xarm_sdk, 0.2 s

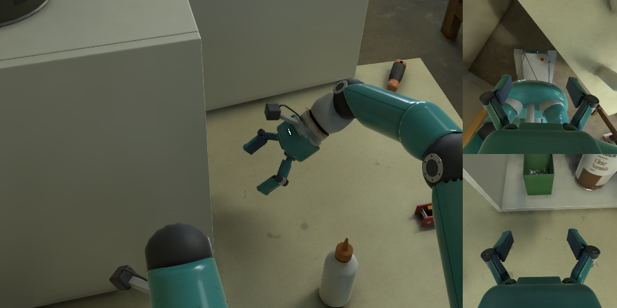R 581 -453 828, 55 54 -64, 71 -71 0, 96. L 437 -45 941, 0 0 -100, 0 -100 0, 96. Camera 204 215 1701, 37 -57 -73, -85 -53 -1
right.set_servo_cartesian([581.0, -453.0, 828.4, 179.6, -50.2, 45.3])
right.set_gripper_position(847)
left.set_servo_cartesian([436.8, -45.2, 940.5, -180.0, 0.1, 0.0])
left.set_gripper_position(850)

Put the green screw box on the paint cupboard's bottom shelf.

right.set_servo_cartesian([570.6, -463.3, 833.0, 179.8, -50.1, 45.3])
